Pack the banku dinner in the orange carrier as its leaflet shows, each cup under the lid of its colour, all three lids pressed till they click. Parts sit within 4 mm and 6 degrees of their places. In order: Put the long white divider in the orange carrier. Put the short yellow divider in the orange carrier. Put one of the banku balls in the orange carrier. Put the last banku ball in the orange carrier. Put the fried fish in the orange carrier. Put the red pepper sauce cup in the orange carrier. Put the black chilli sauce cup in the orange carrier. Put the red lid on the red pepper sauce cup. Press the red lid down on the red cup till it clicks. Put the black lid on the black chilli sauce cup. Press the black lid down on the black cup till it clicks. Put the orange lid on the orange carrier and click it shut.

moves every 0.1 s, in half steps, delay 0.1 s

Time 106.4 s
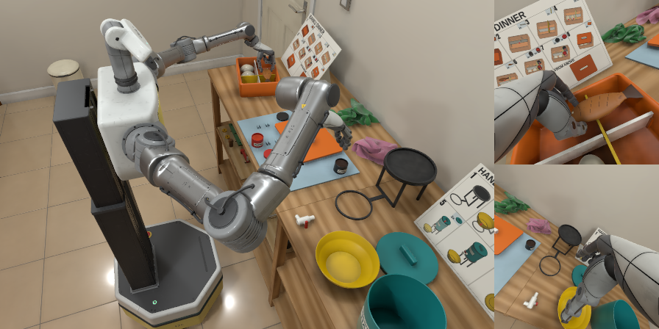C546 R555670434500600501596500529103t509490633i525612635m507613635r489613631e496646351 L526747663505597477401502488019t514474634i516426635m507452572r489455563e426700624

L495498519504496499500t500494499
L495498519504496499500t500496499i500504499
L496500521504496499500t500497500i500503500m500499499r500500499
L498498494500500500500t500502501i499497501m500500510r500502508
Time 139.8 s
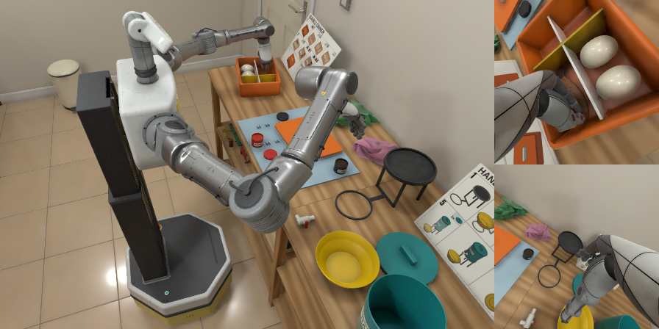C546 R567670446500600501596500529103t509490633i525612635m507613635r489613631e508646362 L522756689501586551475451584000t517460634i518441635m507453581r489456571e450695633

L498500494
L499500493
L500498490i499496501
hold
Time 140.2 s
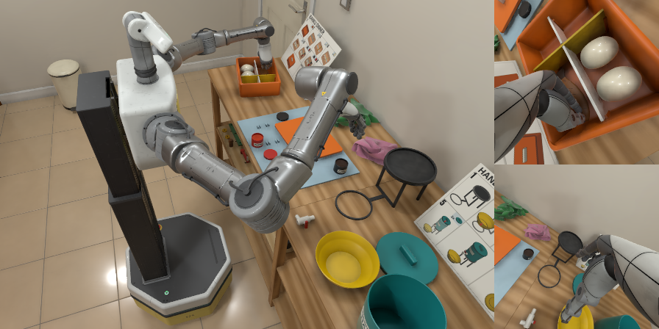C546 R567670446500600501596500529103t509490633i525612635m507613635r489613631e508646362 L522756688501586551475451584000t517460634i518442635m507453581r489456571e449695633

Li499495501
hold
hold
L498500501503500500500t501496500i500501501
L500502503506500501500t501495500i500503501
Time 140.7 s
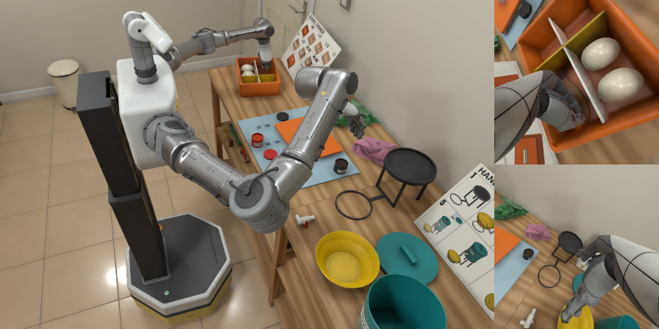C546 R567670446500600501596500529103t509490633i525612635m507613635r489613631e508646362 L522756687501586551475451584000t517459634i517441635m507453581r489456571e448695634

L498504504506500501500t501495500i501504500
L497504505506500501500t501495498i501505498m500500499r500500499
L498504504t501489497i501509497m500500497r500500497
Lt502486495i502512495m500500496r500500497
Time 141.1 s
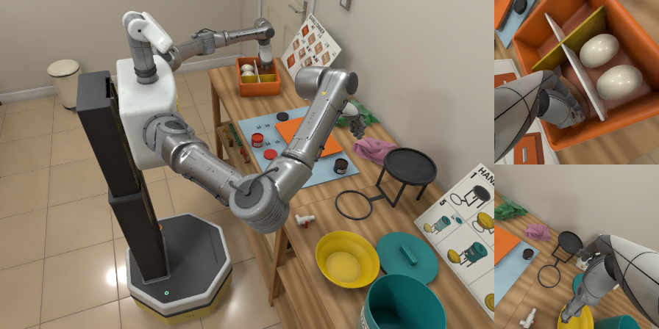C546 R567670446500600501596500529103t509490633i525612635m507613635r489613631e508646362 L522757689500584554476447582000t517457635i518444635m507453580r489456571e448695633

L497502500t501486496i502511496m500500496r500500497
Lt501486495i502511496m500500497r500500497
L498500497t502486495m500500497r500500497
Lt502486495m500500497r500500497
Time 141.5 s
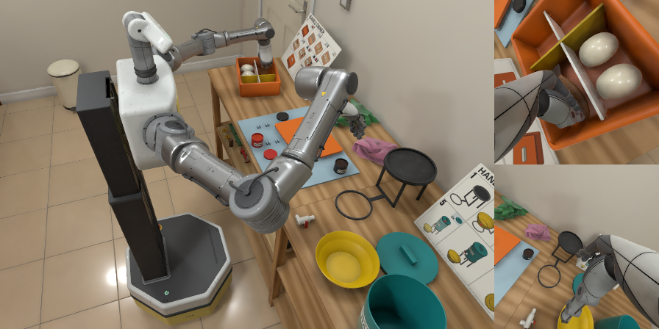C546 R567670446500600501596500529103t509490633i525612635m507613635r489613631e508646362 L522757689500584554476447581000t517456635i518446635m507453575r489456567e449696633

L498502494t502486495m500500497r500499497
L500502490t502486495m500500497r500499497
L498500491t502486495m500500497r500499497
L498500494t502486495m500500497
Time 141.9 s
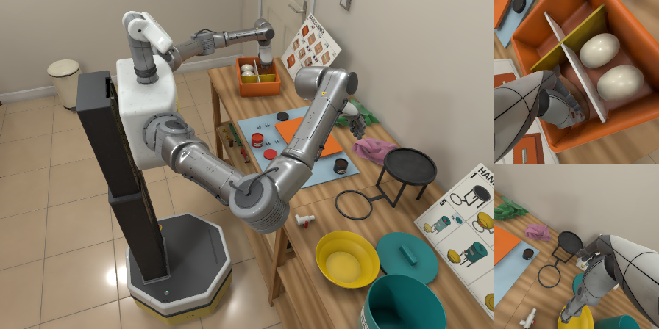C546 R567670446500600501596500529103t509490633i525612635m507613635r489613631e508646362 L522757688500584555476447581000t517457635i518446635m507453571r489455563e448696634

Lt502486495m500499498r500499498
Lt502486495m500499498
Lt502486495m500499499
L498498497t502486495m500499499
Lt502486495
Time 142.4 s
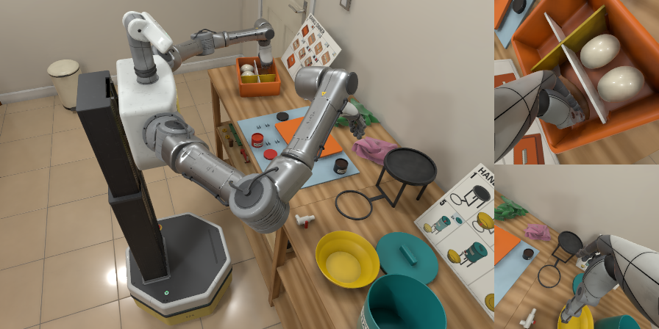C546 R567670446500600501596500529103t509490633i525612635m507613635r489613631e508646362 L522757688500584555476447581000t517457635i518446635m507452568r489454560e448696634

L499496498t502486495
L499494498t502486495
Lt502486496
L499496498t502486496
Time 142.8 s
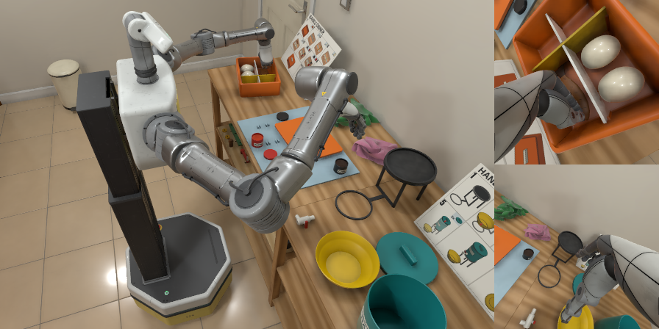C546 R567670446500600501596500529103t509490633i525612635m507613635r489613631e508646362 L522756687500584554476447581000t517456635i518445635m507451567r489454560e448696634

Lt502487496
L500498497t501489496i501509497
L500498497t501489497m500500501r500500501
L502498499t501490497i501509497m500501502
Lt501492498i501506498m500501503r500501503
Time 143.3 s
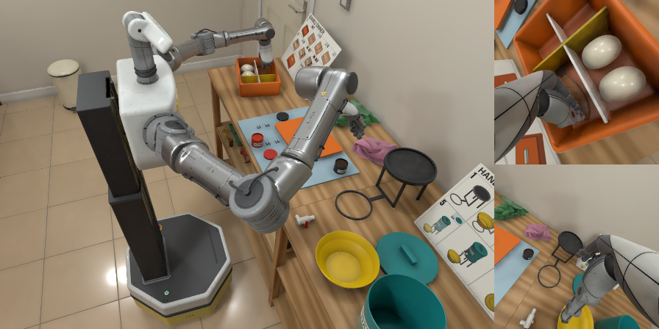C546 R567670446500600501596500529103t509490633i525612635m507613635r489613631e508646362 L523756687500584554476447581000t517456635i518445636m507451568r489454561e448696634

Lt501495498i501503499m500501505r500502505
L499498498t500497499i500501500m500501506r500502506
Li500499500m500501507r500501505
Lt501493498i500503499m500500505r500500504
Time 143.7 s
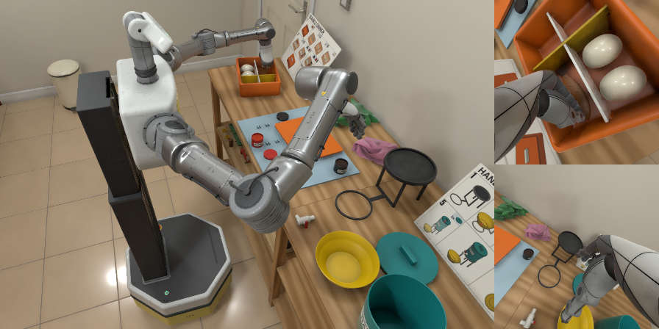C546 R567670446500600501596500529103t509490633i525612635m507613635r489613631e508646362 L523756688500584554476447581000t517458635i518445636m507453575r489456567e449696633

Lt502487496i502510497m500499500r500499500
Lt502486495i502512496m500500497r500500497
Lt501488496i501510496r500500497
Lt501491497i501507497m500500497r500500497
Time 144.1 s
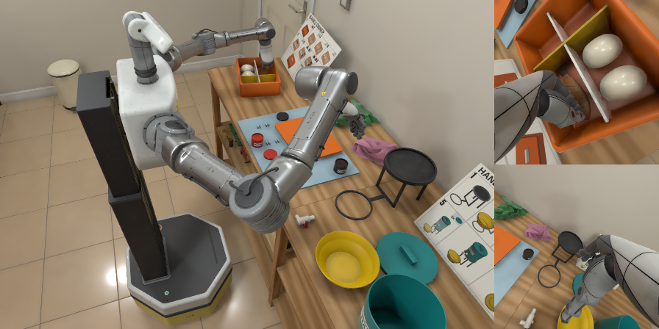C546 R567670446500600501596500529103t509490633i525612635m507613635r489613631e508646362 L523756688500584554476447581000t517456635i518445636m507453575r489456567e449696633

Lt500497499i500499500m500500499r500500499
Lm500500502r500500502
Lt501496499i500499500m500500504r500501504
L499498498m500500504r500501504
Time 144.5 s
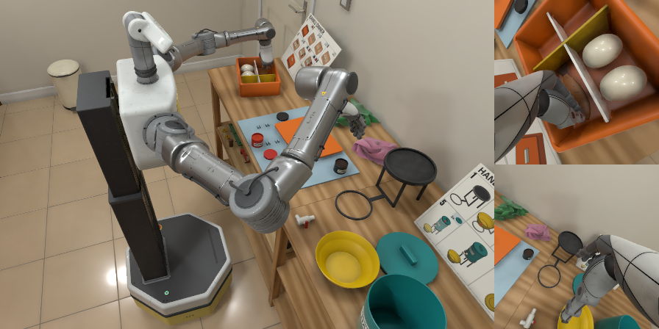C546 R567670446500600501596500529103t509490633i525612635m507613635r489613631e508646362 L523756688500584554476447581000t517458635i518446635m507453575r489456567e449696633

Lm500500503r500500503
L499494498m500500502r500500502
L499490498m500500502
L498478494r500500501
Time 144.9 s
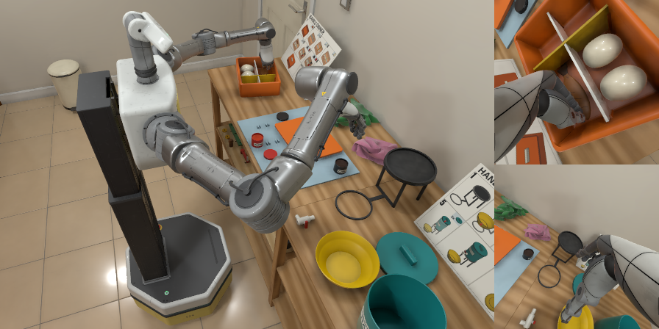C546 R567670446500600501596500529103t509490633i525612635m507613635r489613631e508646362 L523756688500584554476447581000t517458635i518446635m507453579r489457570e449695633

L499466488
L498454481497500500500
L499446473494502499500
L499446463488506497500
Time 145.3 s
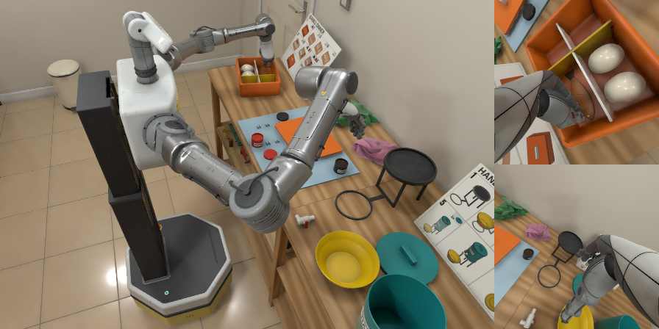C546 R567670446500600501596500529103t509490633i525612635m507613635r489613631e508646362 L524748685501585553476448582000t517458635i518446635m507453580r489456571e447693635

L501452449480508498500
L502456440473510498500
L501460436468512497500e508484501
L500466439468512497500
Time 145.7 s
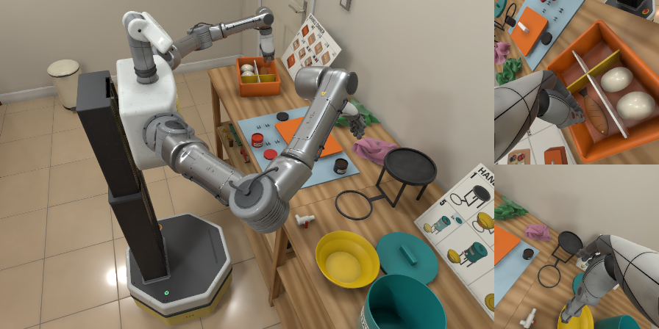C546 R567670446500600501596500529103t509490633i525612635m507613635r489613631e508646362 L524739673505592540481462590000t517458635i518446635m507453580r489456571e444690636

L501470443470510498500
L501478456476508499500
L501488472483506501500
L500494484490504500500
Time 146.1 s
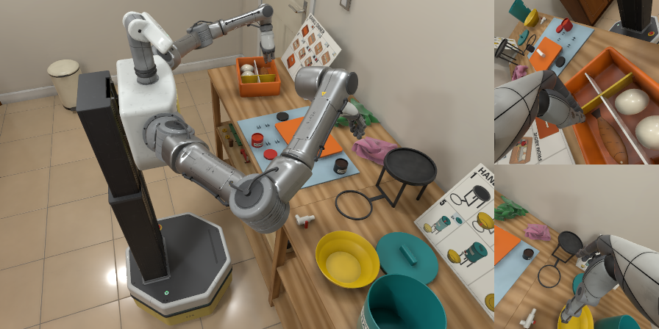C546 R567670446500600501596500529103t509490633i525612635m507613635r489613631e508646362 L525734662509597522487479597000t517458635i518446635m507453580r489456571e445688637

L499496493
hold
hold
hold
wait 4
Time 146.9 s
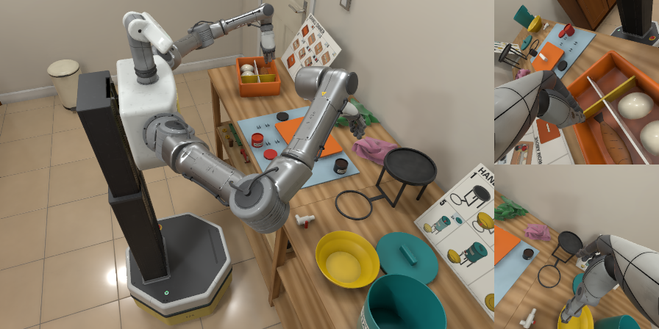C546 R567670446500600501596500529103t509490633i525612635m507613635r489613631e508646362 L525733661509598519488482598000t517458635i518446635m507453580r489456571e446688636

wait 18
L496498495
L497498487t500500499i499495502
L496498475498502501500t498514501i498480503
L494498464t495529499i498466501
L495498451498504501500t495530499i498466499
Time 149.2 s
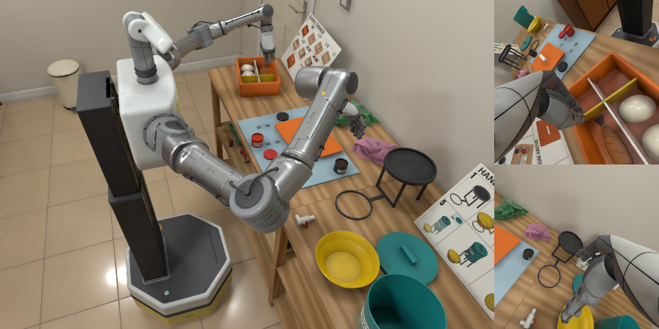C546 R567670446500600501596500529103t509490633i525612635m507613635r489613631e508646362 L525733658509598518489483598000t516462635i518441637m507453580r489456571e445689636

L492498428496506501500i500479497
L489500405494508502500t499508499
L487502396494508502500
L487502393494508502500
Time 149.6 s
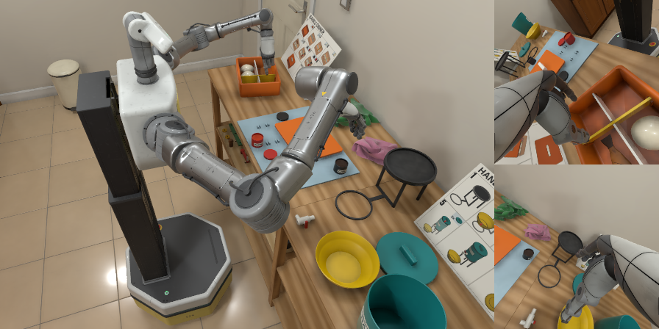C546 R567670446500600501596500529103t509490633i525612635m507613635r489613631e508646362 L524734643508598517493484598044t512491634i516407636m507453580r489456571e439692637

L487502393494508502500e493514498
L489502392492510503500e499514496
L488500390492510503500
L486500389492508503500
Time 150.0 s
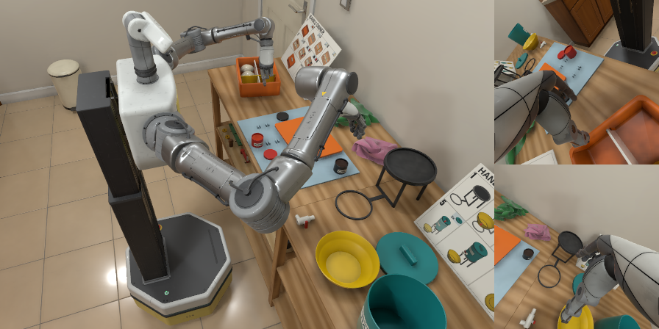C546 R567670446500600501596500529103t509490633i525612635m507613635r489613631e508646362 L521734620508599513500487599045t512492634i517407636m507453580r489456571e436695637

L488500390494508502500
L486502391494508502500
L487502393492510503500
L489502395494510505500
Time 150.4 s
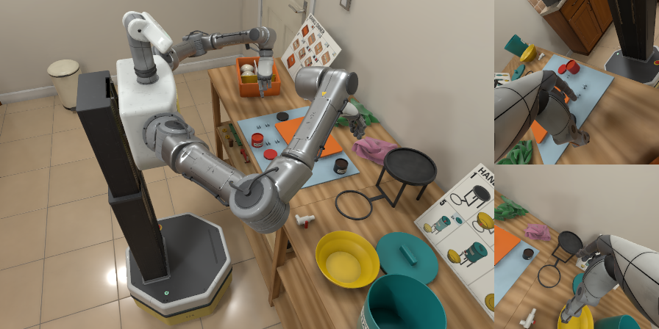C546 R567670446500600501596500529103t509490633i525612635m507613635r489613631e508646362 L518735596506599510506490599045t512492634i517407636m507453580r489456571e438700636

L490500396495508504500
L489498395494508502500
L487496393494508502500
L489496392494510502500
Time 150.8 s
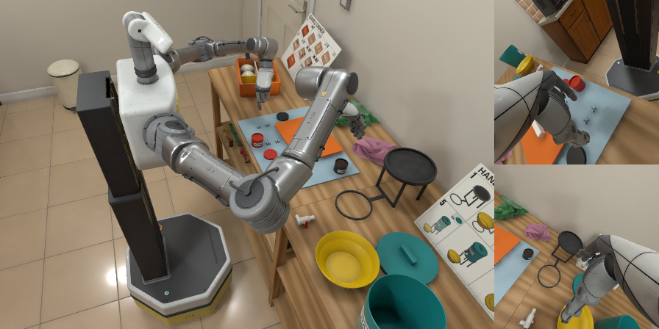C546 R567670446500600501596500529103t509490633i525612635m507613635r489613631e508646362 L516735574504600506513494599045t512492634i517407636m507453580r489456571e446704632

L489500392492510503500
L489502395494508505500
L488516403495508504500
L490528416496506501500
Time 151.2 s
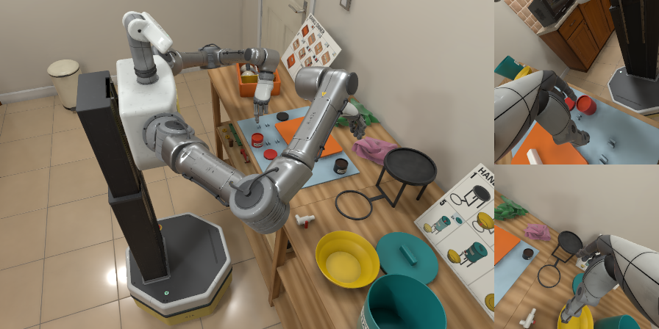C546 R567670446500600501596500529103t509490633i525612635m507613635r489613631e508646362 L514736550501600502520497598045t512492634i517407636m507453580r489456571e457710624

L492534448496504501500
L494532479
L496522498
hold
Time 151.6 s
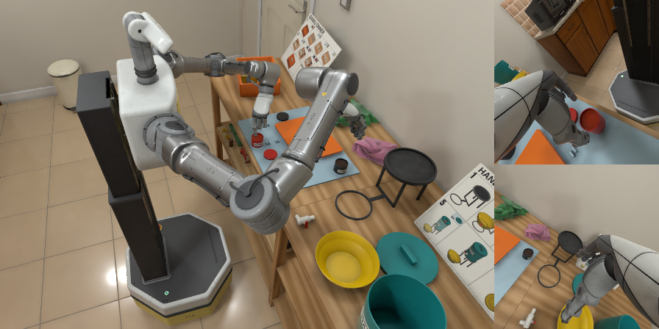C546 R567670445500600501596500529103t509490633i525612635m507613635r489613631e508646362 L513742538500600501523499597045t512492634i517407636m507453580r489456571e461716618

hold
hold
hold
hold
hold
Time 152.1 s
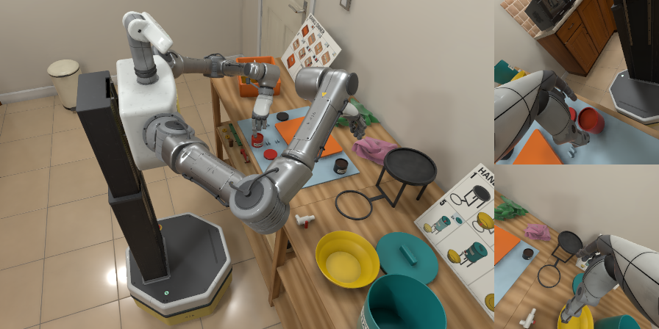C546 R567670446500600501596500529103t509490633i525612635m507613635r489613631e508646362 L513743538500600500523500597045t512492634i517407636m507453580r489456571e461717618

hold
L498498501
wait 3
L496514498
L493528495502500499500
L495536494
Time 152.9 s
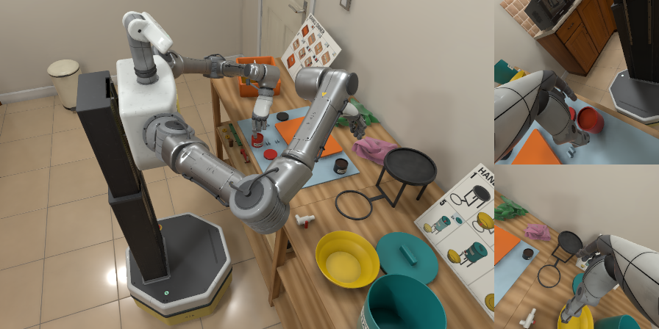C546 R567670446500600501596500529103t509490633i525612635m507613635r489613631e508646362 L512746537500600500523500597045t512492634i517407636m507453580r489456571e460717618

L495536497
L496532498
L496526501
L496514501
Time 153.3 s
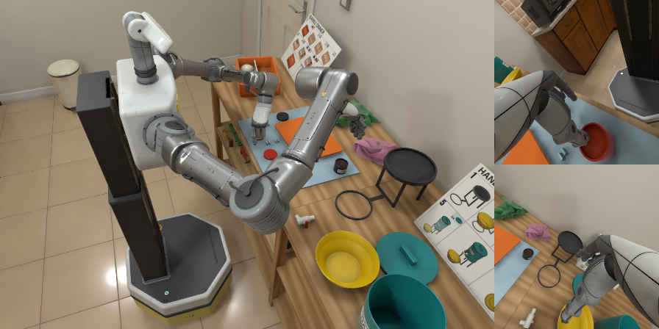C546 R567670446500600501596500529103t509490633i525612635m507613635r489613631e508646362 L512753536500600501523499597046t512492634i517407636m507453580r489456571e458721616

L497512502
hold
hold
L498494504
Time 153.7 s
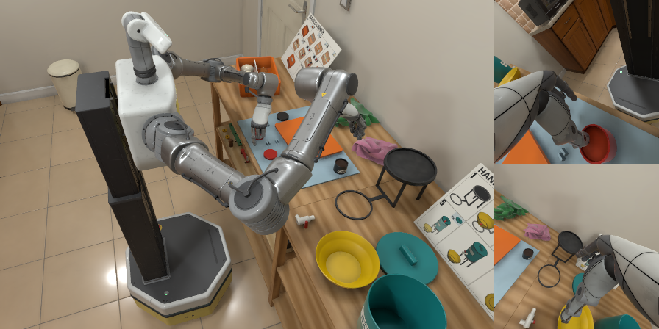C546 R567670445500600501596500529103t509490633i525612635m507613635r489613631e508646362 L512753536501600503523497597047t511493634i517407636m507453580r489456571e459721616

L498480507t500498500
L499464511
L498460517t500500499
L497470532497502500500t500501500
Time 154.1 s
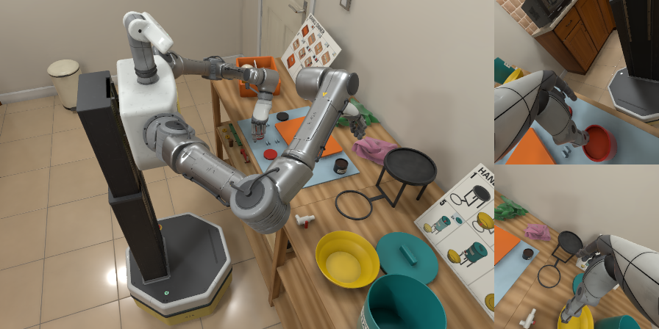C546 R567670446500600501596500529103t509490633i525612635m507613635r489613631e508646362 L512748538501600501523499597045t512491634i517407636m507453580r489456571e459719617

L500482548496502501500
L502492552497500502500
L503496546
L500496526498500501500
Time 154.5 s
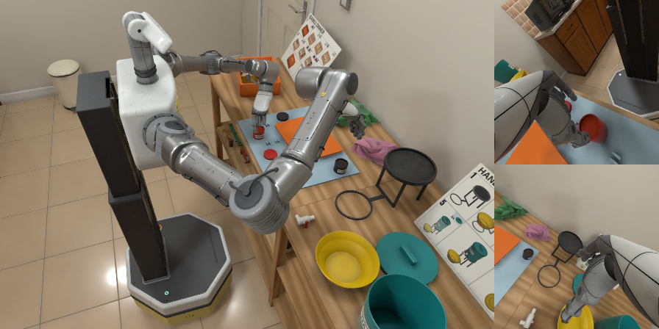C546 R567670446500600501596500529103t509490633i525612635m507613635r489613631e508646362 L513745547500600499524501597046t512492634i517407636m507453580r489456571e456715622

hold
L497500500
L497500500
hold
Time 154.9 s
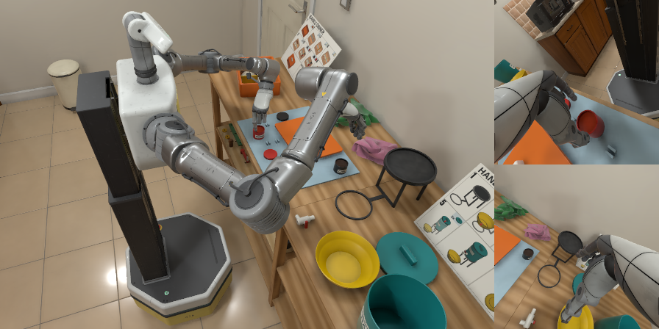C546 R567670446500600501596500529103t509490633i525612635m507613635r489613631e508646362 L513745549500600499523501597046t512492634i517407636m507453580r489456571e454714623

hold
L500520500503500498500
L503540500506500498500
L501544502
L500536500
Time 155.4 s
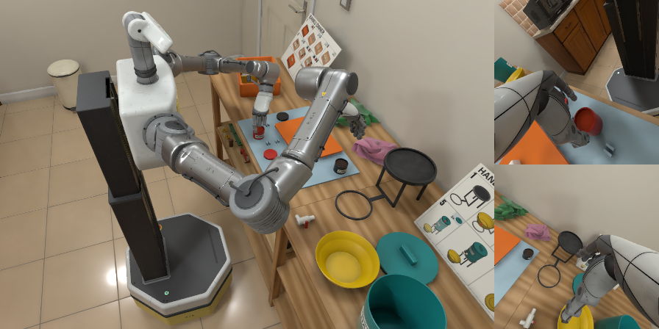C546 R567670446500600501596500529103t509490633i525612635m507613635r489613631e508646362 L513749549500600501524499597046t512492634i517407636m507453580r489456571e454716622

L497522500
hold
hold
hold
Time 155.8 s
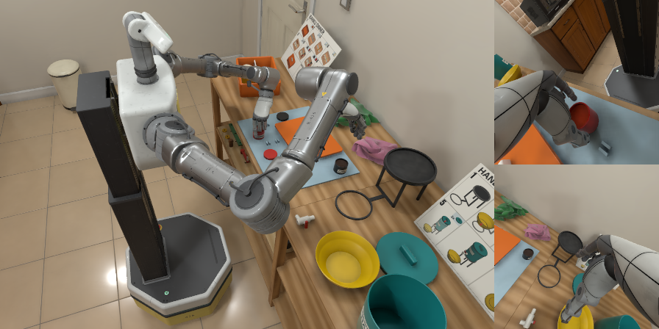C546 R567670446500600501596500529103t509490633i525612635m507613635r489613631e508646362 L514754550500600501524499597046t512492634i517407636m507453580r489456571e453718621

Lt501498500i500502500
Lt501496500i500503500
Li500504500
Lt501497500i500504500
Lt501497500i500504500
Li500504500
Lt501497500i500505500
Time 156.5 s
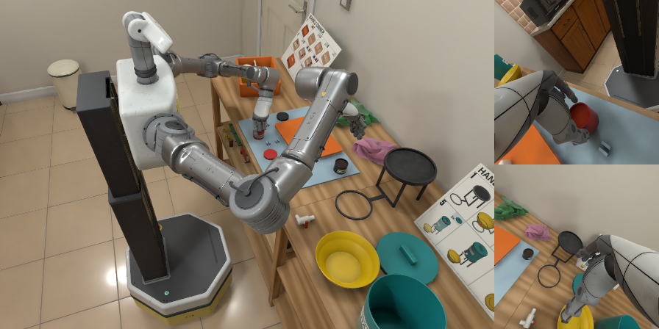C546 R567670446500600501596500529103t509490633i525612635m507613635r489613631e508646362 L514754550500600501524499597038t512487634i517413636m507453580r489456571e453718622

Li500505499
Li499505499
Lt500498500i499505500
Lt500502500i500499500
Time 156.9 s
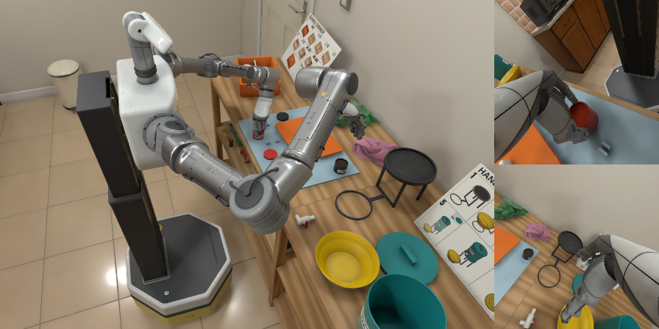C546 R567670446500600501596500529103t509490633i525612635m507613635r489613631e508646362 L514754550500600501524499597033t513485634i516418635m507453580r489456571e453718622

Lt500497500i501503500m500500499
Lt500492500i501508499m500500497r500500497
Lt501488499i501512498m500500496
Lt500489499r500500497
Lt500488498i501512498m500500497r500500497
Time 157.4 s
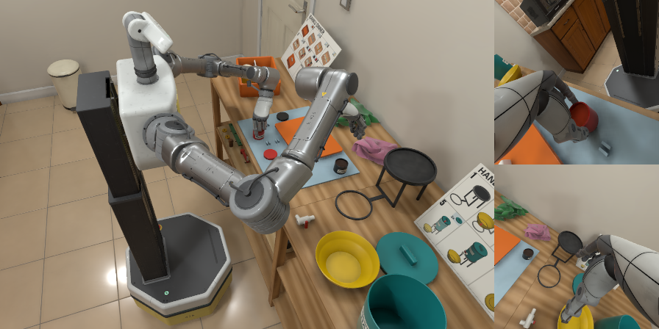C546 R567670446500600501596500529103t509490633i525612635m507613635r489613631e508646362 L514754549500600501524499597031t513484634i516420635m507453577r489456568e453718622

Lt500488498m500500497r500500497
Lt500488498m500500497r500500497
L498488501t500488499m500500497r500499497
L498470501t500489499m500500497r500499497
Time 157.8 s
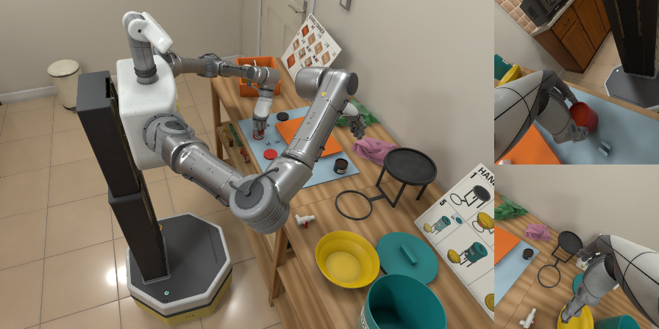C546 R567670446500600501596500529103t509490633i525612635m507613635r489613631e508646362 L513754550500600501524499597030t513483634i516420635m507453573r489456565e453718622

L498446501t500489499m500500497r500499497
L497422502t500488498m500500497
L495414517500494500500t500488498m500499498r500499498
L495418539500484500500t500488498m500499498
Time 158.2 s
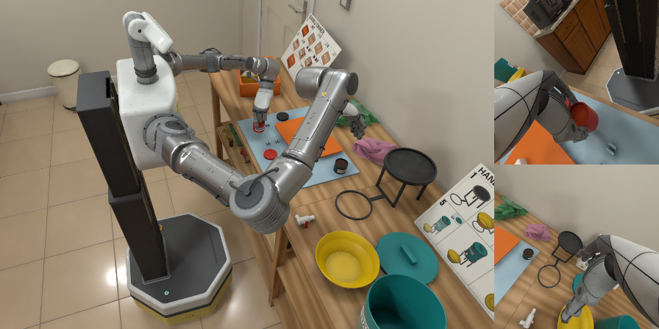C546 R567670446500600501596500529103t509490633i525612635m507613635r489613631e508646362 L514741550501600501523498597030t513483634i516420635m507453569r489455561e455713623

L492440565498474501500t500488499m500499499r500498499
L490468584498466501500t500488499e436478538
L487490594500462500500t500488499
L487500597500462500500t500488498
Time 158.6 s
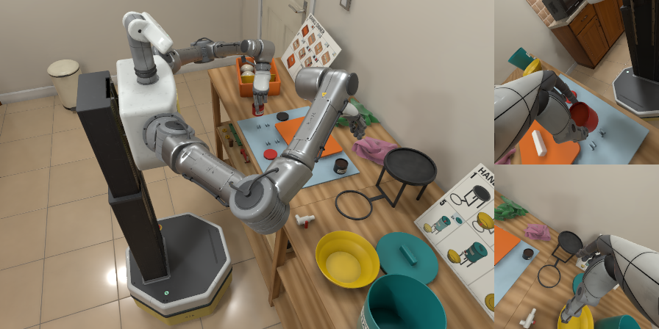C546 R567670446500600501596500529103t509490633i525612635m507613635r489613631e508646362 L512731565500600501502499600031t513483634i516421635m507452568r489453560e447705631

L487502597500462500500t500488498
L489500593500462500500t500488498
L489498593502462499500t500488499
L487500594503462500500t500488499
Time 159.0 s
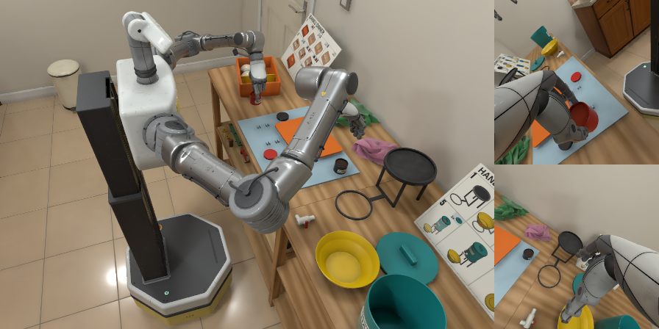C546 R567670446500600501596500529103t509490633i525612635m507613635r489613631e508646362 L510731585500600500473500596031t513483634i516420635m507452568r489453560e428700638

L487500594501462502500t500488499
L490498594500462500500t500488498
L492498593502462499500t500488498
L490500591502462499500t500488498
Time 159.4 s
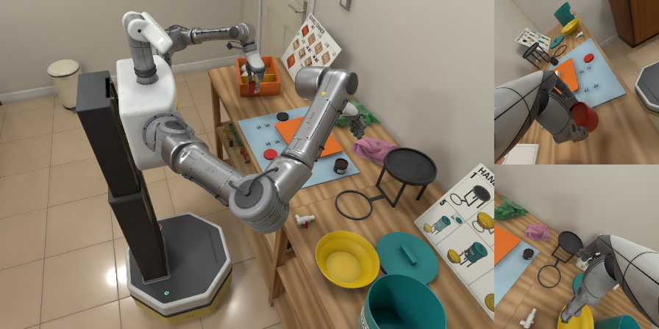C546 R567670446500600501596500529103t509490633i525612635m507613635r489613631e508646362 L508731606500600500447500585031t513483634i516420635m507452568r489453560e414694640

L488500591502462499500t500488499
L486500592503462500500t500488499
L486500590503462500500t500488499
L488500585502464499500t500488498
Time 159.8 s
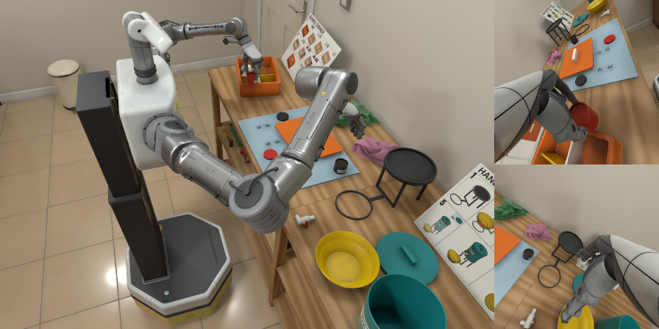C546 R567670446500600501596500529103t509490633i525612635m507613635r489613631e508646362 L506732626500600501425499566031t513483634i516421635m507452568r489453560e403689641

L489498567502472499500t500488498
L492496539501484502500t499488498
L496496518501492502500t499488499
L499496511502494499500t499488499
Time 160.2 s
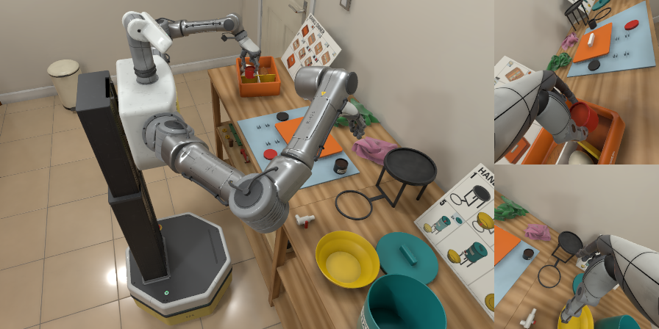C546 R567670446500600501596500529103t509490633i525612635m507613635r489613631e508646362 L504732639499600500415499552031t513483634i516420635m507452568r489453560e398686641

L499498508502496499500t499488499
Lt499488498
Lt499488498
Lt499488498
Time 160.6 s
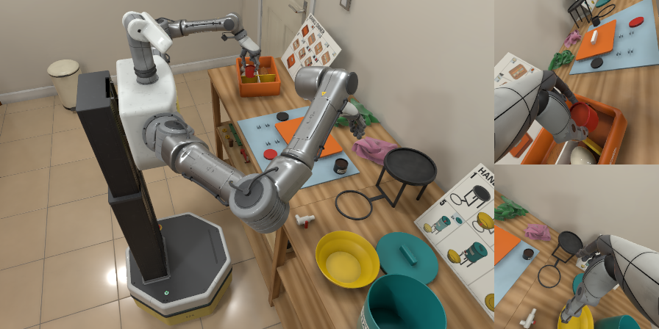C546 R567670446500600501596500529103t509490633i525612635m507613635r489613631e509646362 L504732641500600501413499550031t513483634i516420635m507452568r489453560e398686641

Lt499488498
Lt499488498
Lt499488499
L496496495t499489499
Lt499488499
Lt499488498
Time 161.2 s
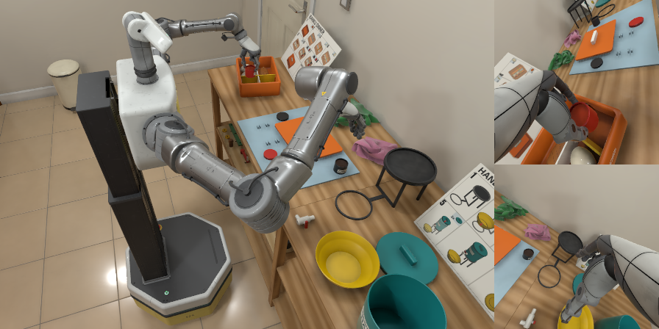C546 R567670446500600501596500529103t509490633i525612635m507613635r489613631e509646362 L504732640500600501413499550031t513484634i516421635m507452568r489453560e398686641

Lt499488498
Lt499488498
L499500498500498500500t499488498
L500516500t499488499
